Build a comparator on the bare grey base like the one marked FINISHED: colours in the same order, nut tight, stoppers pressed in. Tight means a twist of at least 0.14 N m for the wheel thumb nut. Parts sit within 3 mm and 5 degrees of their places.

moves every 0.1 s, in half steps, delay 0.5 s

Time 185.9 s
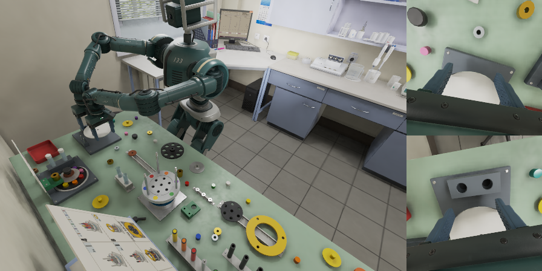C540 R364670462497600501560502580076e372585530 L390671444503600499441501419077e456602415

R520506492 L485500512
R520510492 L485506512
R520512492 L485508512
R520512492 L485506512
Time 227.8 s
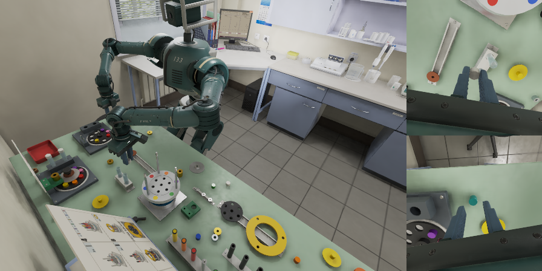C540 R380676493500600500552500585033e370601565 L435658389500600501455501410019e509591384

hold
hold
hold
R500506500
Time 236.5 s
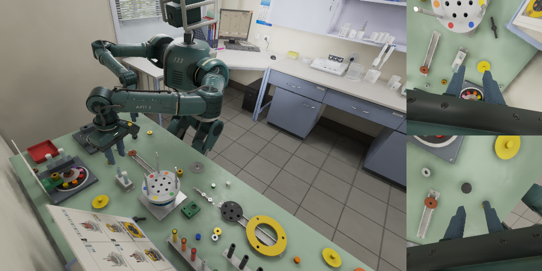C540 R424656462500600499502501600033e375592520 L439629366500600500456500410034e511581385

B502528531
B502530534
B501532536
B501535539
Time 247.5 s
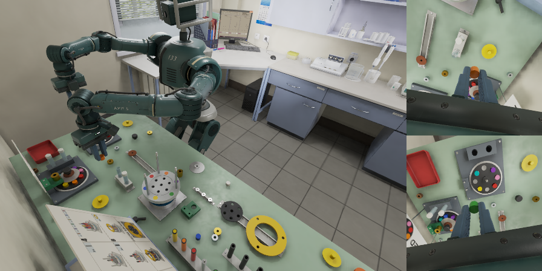C540 R369627444500600500565500576017e379580517 L421635375500600500448500414017e495584385

R487522520 L486506529500484500500
R474540536 L473512552500474500500
R465556549 L464518570502464501500
R459572559 L457526584502454501500
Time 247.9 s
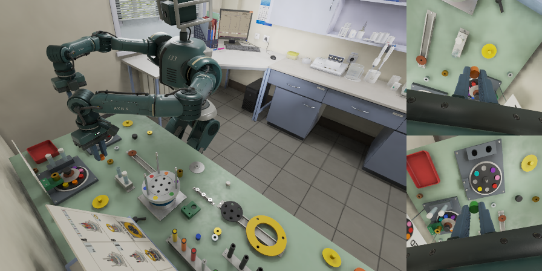C540 R370627443500600500565500576017e379580517 L421635374500600500448500414017e495584385

R458584564 L454534592500448500500e450498515
R458592564 L452538595500448500500
R459592562 L452542595502448501500
R463584552 L453548594501448503500
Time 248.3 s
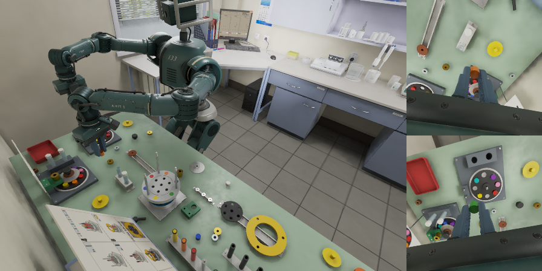C540 R366633449500600500565500576017e376583522 L417637383500600500463500407017e492584386

R469574544 L454550592501448503500
R479554532 L454554592502450501500e434520535
R487534520 L455556590502450501500e432520542
R495516508 L457560587501452503500e434524545
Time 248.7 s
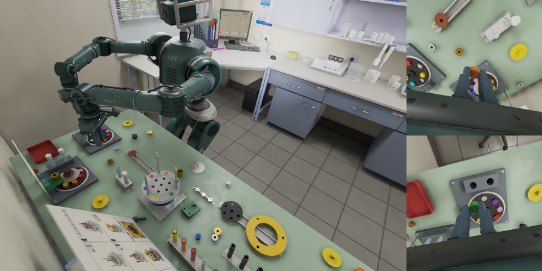C540 R356652463500600500566500576017e370591535 L407645403501600500500500400017e481585389

R499504502 L458562582501454503500
L462560576502456501500
L466552566502462501500
L476538547499474502500
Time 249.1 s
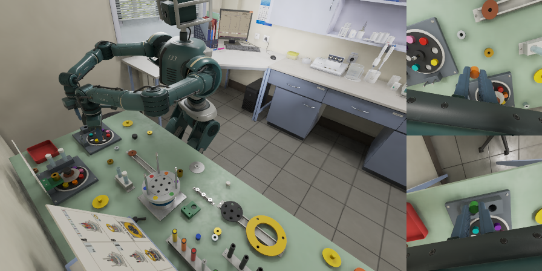C540 R350667472500600500566500576017e368599543 L397656424501600500539500408017e467589395

L485526531499484502500
L493512514
L498502503500498500500
hold
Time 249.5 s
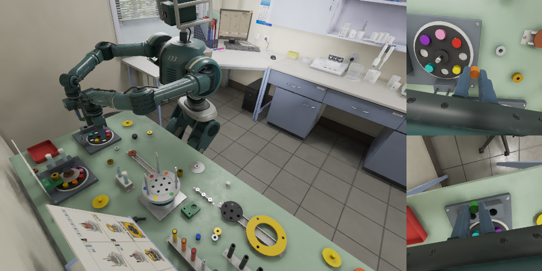C540 R350668472500600500565500576017e368600544 L388669442500600500568500426017e453596406

hold
hold
hold
L501500498
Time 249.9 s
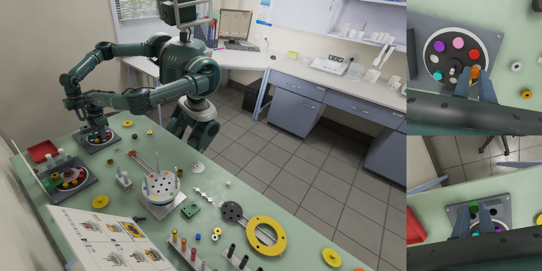C540 R350668472500600500566500576017e368600544 L385674447500600500575500434017e448600412

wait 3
L502510497
L504518493
L503520495
L501518498
L500512500
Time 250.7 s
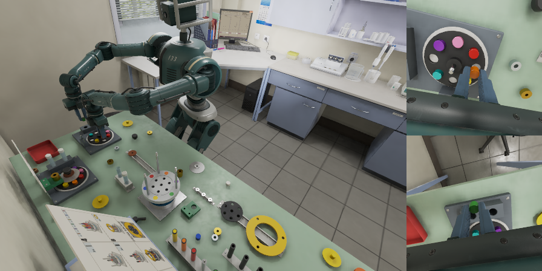C540 R350668472500600500566500576017e368600544 L385674447500600500575500434017e449600412

L500508500
hold
hold
L500504500500500500515
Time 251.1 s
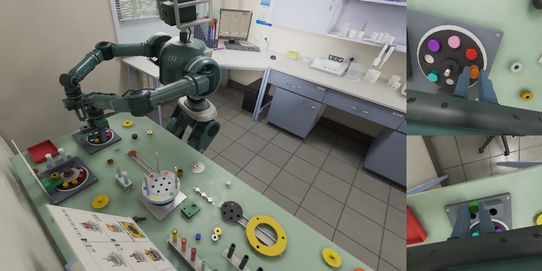C540 R350668472500600500566500576017e368600544 L386677446500600500575500434017e449602412

L500502500500500500509
L500492500e501488498
R502500497 L501476498500500500508
R513498484 L513462487
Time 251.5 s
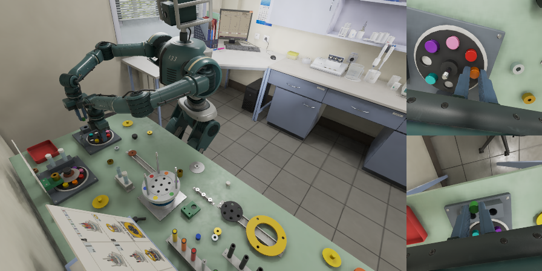C540 R350668472500600500566500576017e368600544 L386679446500600500575500434017e449603412

R525496466 L529458471
R543496438 L546462444
R559500417 L563470419e570474433
R568516408 L571470399e584472433
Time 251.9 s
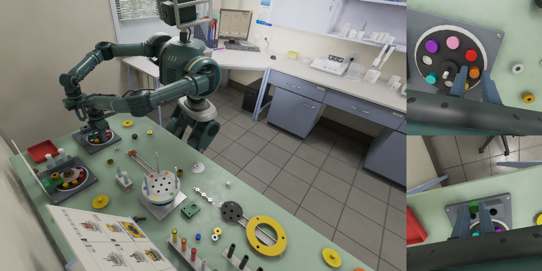C540 R350668472500600500566500576017e368600544 L386678446500600500575500434026e449602412

R563530415 L571472391e593478439
R546532437 L568472389e591484449
R528524461497502501500 L565470387e592486458
R512514482 L563470386e586490468
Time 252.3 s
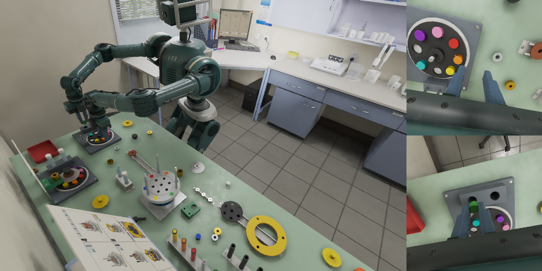C540 R357667462500600500566500576017e370600537 L393669437500600500575500434034e456597404

L562470383e583488476
L563470386e576490483
L565470387499498497500e570492488
L567470386e565494492
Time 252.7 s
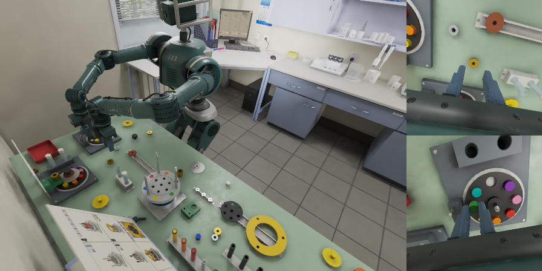C540 R369673446500600501566499575017e377604520 L409663413499600500575500434034e476592390

L568472389e560494496
L573470392
L577472397
L585470400
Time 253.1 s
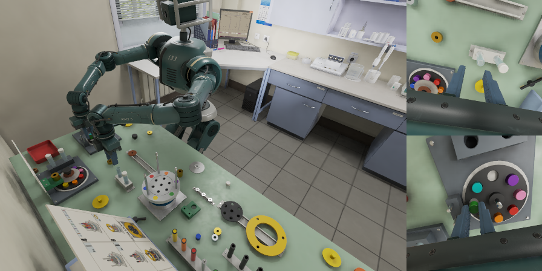C540 R370674444500600500566500575017e378605518 L422656387499600500575501434034e495589385

L590474406
L599494414
L604514425e549508506
L611528436499500497500e553506511
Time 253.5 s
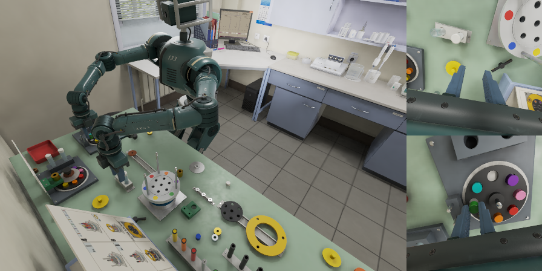C540 R370674444500600500566500575017e378605518 L438649363500600501575501434034e508588383

L616532447
L623536459
L624538471
L614546484
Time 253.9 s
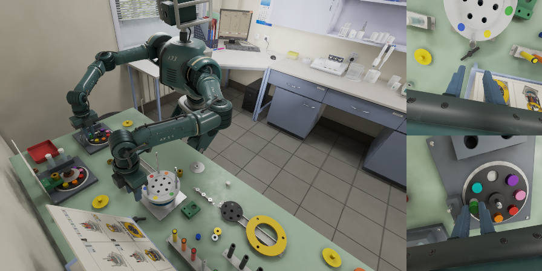C540 R370674444500600500566500575017e378605518 L458646342499600501575501434034e519590384

L599558491
L582572496
L565578500
L547564502
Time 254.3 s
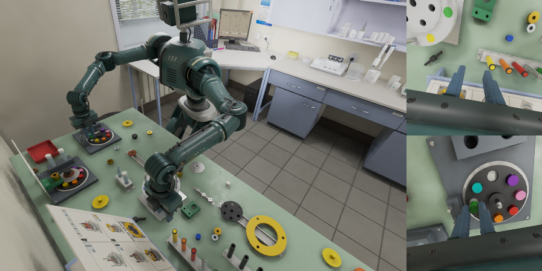C540 R370674444500600500566500575017e378605518 L484654331500600501575501434034e532592387

L529542503498500499500
L513520502
hold
L500500500
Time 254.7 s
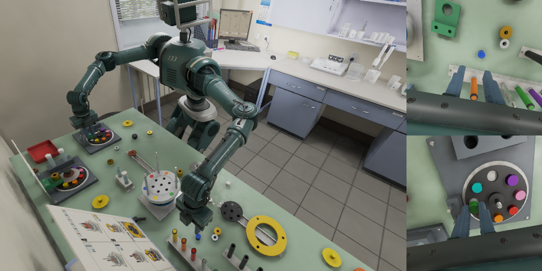C540 R370674444500600500566500575017e378605518 L505668329500600500575501434034e543596391

hold
L498502499
R501508498 L491510499
R501516498 L484522499
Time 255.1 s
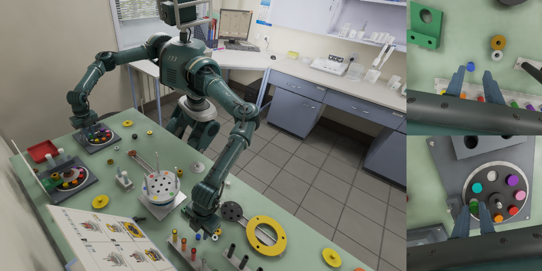C540 R370674444500600500566500575017e378605518 L510676330500600500575500434034e545597392

R500520500 L487528498
R500518500 L496528499
R500512500 L500526500
R500508500 L500522500500502500477
L500512500
L500506500500500500500
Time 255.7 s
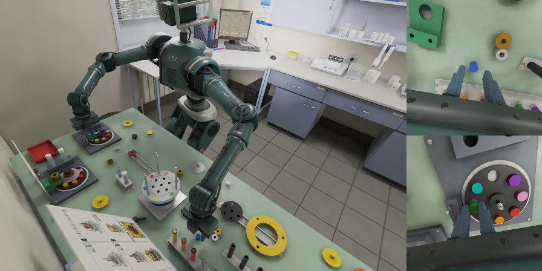C540 R370676444500600500566500575017e378606517 L508679330500600500575500434034e543598391

hold
hold
hold
L500502500500500500493
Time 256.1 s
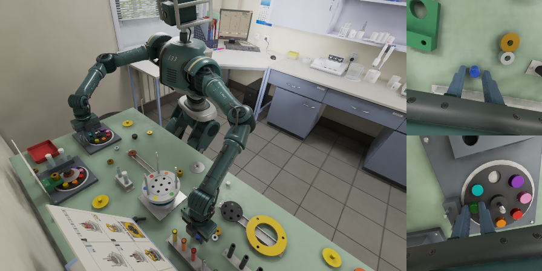C540 R370678444500600500566500575017e378607517 L508684330500600500575500434027e541599390

hold
L500502500500500500504
hold
hold
R500500500
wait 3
R500500500500500500515
R500500500500500500508
hold
hold
R500494500 L500496500
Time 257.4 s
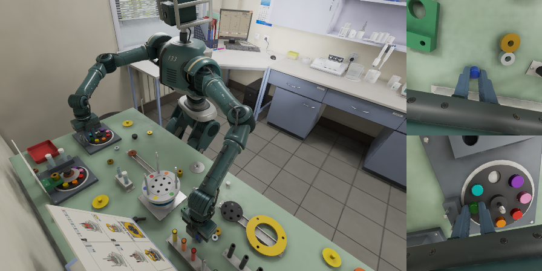C540 R370678444500600500566500575017e378607517 L508685330500600500575500434017e541599390

R500480500 L500482500
R508464503500498500517 L501462506
R521448511500492500500 L504442524
R543444521501482498500 L503424547
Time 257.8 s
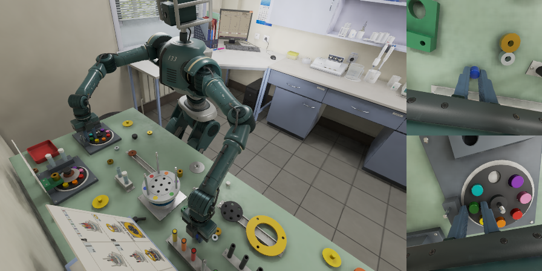C540 R370678444500600500566500575025e378607517 L508685330500600500575500434017e541599390

R572458536501472498500 L503414572502498501500
R594476547500464500500 L501410587
R604492554500458500500 L494410589
R610500555501456498500 L486418591
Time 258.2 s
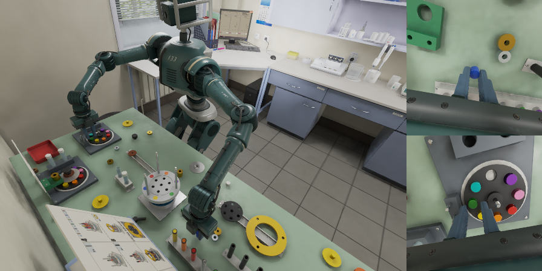C540 R371673445500600500565500576025e378605518 L508679331500600500575500434017e543598391

R610504555501456498500 L477442593e531510532
R608508554501458498500 L465468594e520510520
R608516554501458498500 L445484602503500502500e507502507
R604522554501458498500 L425490607e489502491
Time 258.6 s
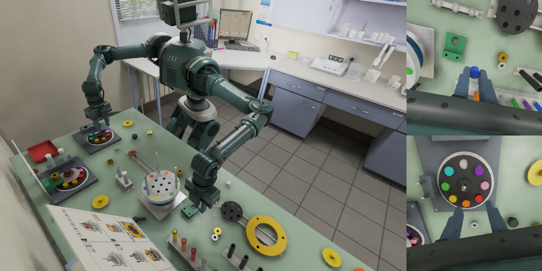C540 R388665453499600499546501589042e373599525 L509659347500600499575499434017e558597401

R592524549501462498500 L411492599
R577522539501470498500 L400494587
R555520526501480498500 L391496579
R531512515500488500500 L383498572
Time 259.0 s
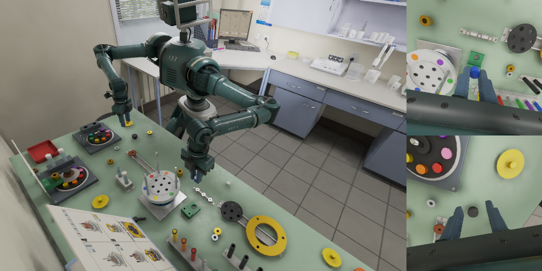C540 R412666465500600500514501599042e372599528 L503648368500600499575499434017e566598408

R513506509 L382506566
L381512561
L381518558e367484455
Re502494497 L378522559
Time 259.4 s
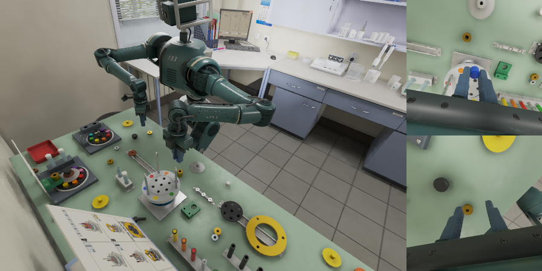C540 R431671475500600500488500599042e375602523 L484646388500600499575499434017e560597402

L379522557
L382522556
L382522559
L383522562
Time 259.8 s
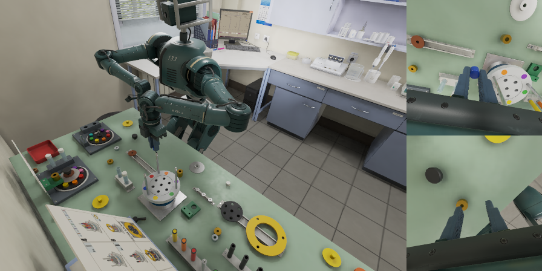C540 R434672476500600500484500599042e376604521 L458647402501600499575499434017e535594387

L383524565
L386524569
L388522572
L391522575e392510566
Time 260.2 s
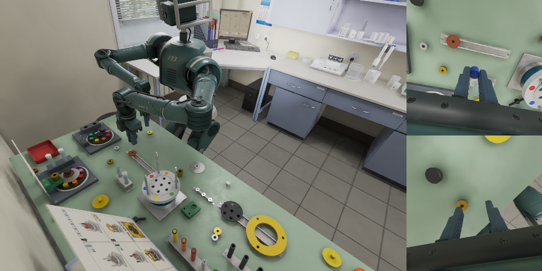C540 R434672476500600500485500599042e376603521 L432652415501600500575499434017e504591383

L394522578e396508578
L395522580
L401524581
L412532576
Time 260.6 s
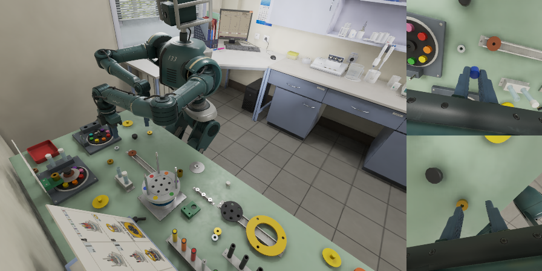C540 R434672476500600500485500599042e376603521 L408657429501600500575499434017e475594391

L431548562
L450556544499502504500
R501500498 L468550527
L484536513
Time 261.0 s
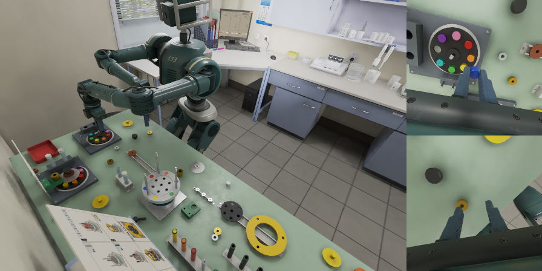C540 R434672476500600500485500599042e376603521 L387661444501600500576499434017e452597408

L494518506500500500500
hold
hold
hold
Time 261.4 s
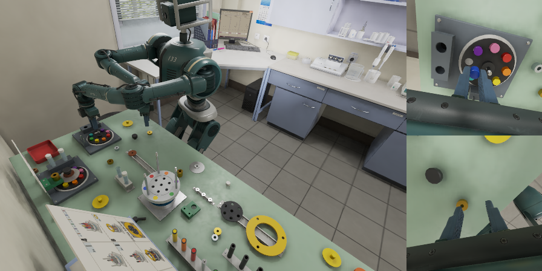C540 R434672476500600500485500599042e376603521 L371671459500600500575500434017e439604427

L499510497
L498518499e497502508
L499520502
L499518502
L500514500
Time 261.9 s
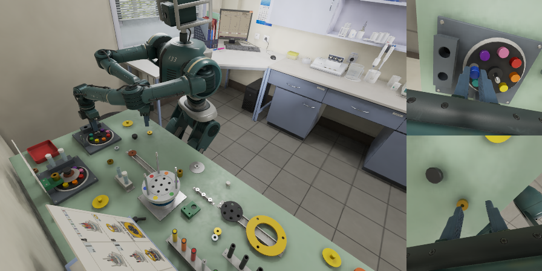C540 R434672476500600500485500599042e376603521 L370674460500600500575500434017e438607431

L500508500
L500504500
hold
hold
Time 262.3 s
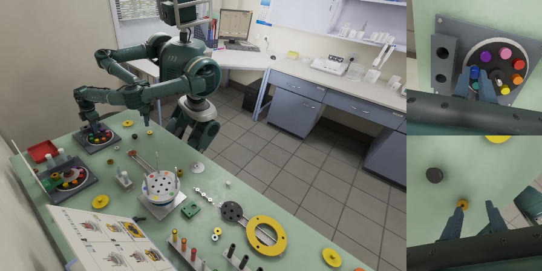C540 R434672476500600500485500599042e376603521 L369677460500600500575500434017e438608433

hold
hold
L500502500
hold
hold
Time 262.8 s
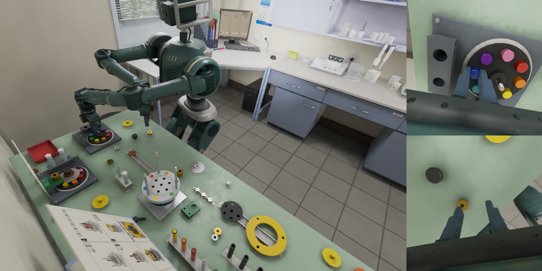C540 R434672476500600500485500599042e376603521 L369680460500600500575500434017e438609433

L499502502500500500515
L499502502500500500508
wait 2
L501494498
L501480498
L504460491500500500503
L511440476
L524438449
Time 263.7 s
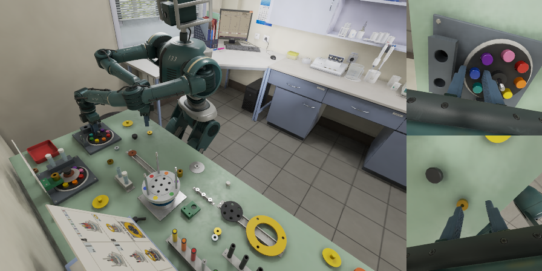C540 R434672476500600500485500599042e376603521 L369680461500600500575500434032e437609434

L544452419e543466416
L559466400e564472403
L568474396e574480405
L577480397e583484411
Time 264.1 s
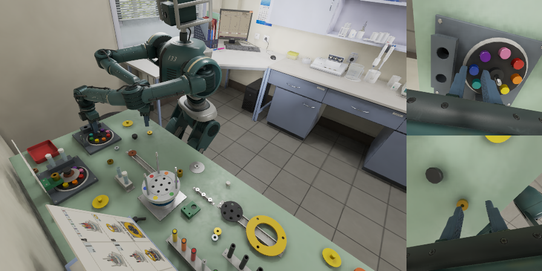C540 R434672476500600500485500599042e376603521 L370675460500600500575500434032e438607431

L582482403e589482419
L590480411
L598480416
L603482427
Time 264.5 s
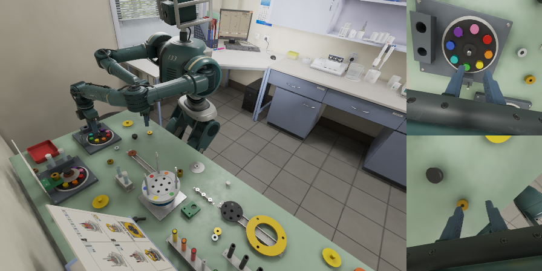C540 R434672476500600500485500599042e376603521 L377665446500600500575500434035e447599414

L608480437
L613480448501498498500e616484466
L619480456
R504496493 L623480469
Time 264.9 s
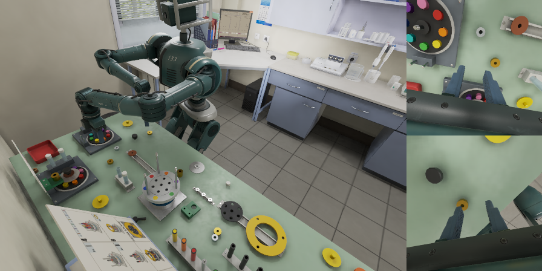C540 R434672476500600500485500599042e376603521 L397659422499600500575500434035e467596395

R513492480 L626480480
R525488459 L626482490
R538484439 L627486500
R549486418 L622492508
